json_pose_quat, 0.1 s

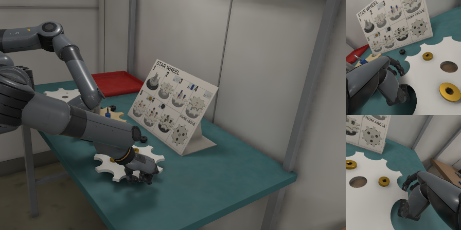R 377 -443 886, 12 15 -98, 85 -53 2, 10, tips 16 27 107, 25 63 109, 6 45 63, -14 43 56. L 407 -215 886, 7 -17 -98, -96 -29 -2, 11, tips 16 -27 107, 25 -63 109, 6 -45 63, -14 -43 57. Base. Camera -220 -1127 1539, 66 63 -41, 72 -69 9
{"right": {"position": [0.377, -0.443, 0.886], "rotation": [0.036, -0.870, -0.484, -0.088], "gripper": 0.010, "thumb": [0.016, 0.027, 0.107], "index": [0.025, 0.063, 0.109], "middle": [0.006, 0.045, 0.063], "ring": [-0.014, 0.043, 0.056]}, "left": {"position": [0.407, -0.215, 0.886], "rotation": [0.048, 0.798, -0.595, 0.081], "gripper": 0.011, "thumb": [0.016, -0.027, 0.107], "index": [0.025, -0.063, 0.109], "middle": [0.006, -0.045, 0.063], "ring": [-0.014, -0.043, 0.057]}, "base": [0.000, 0.000, 0.000]}

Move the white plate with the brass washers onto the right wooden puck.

{"right": {"position": [0.377, -0.442, 0.885], "rotation": [0.035, -0.870, -0.483, -0.088], "gripper": 0.020, "thumb": [0.017, 0.018, 0.107], "index": [0.026, 0.073, 0.108], "middle": [0.006, 0.044, 0.067], "ring": [-0.014, 0.041, 0.060]}, "left": {"position": [0.407, -0.214, 0.885], "rotation": [0.047, 0.798, -0.595, 0.081], "gripper": 0.021, "thumb": [0.017, -0.018, 0.107], "index": [0.026, -0.073, 0.109], "middle": [0.006, -0.044, 0.067], "ring": [-0.014, -0.042, 0.061]}}
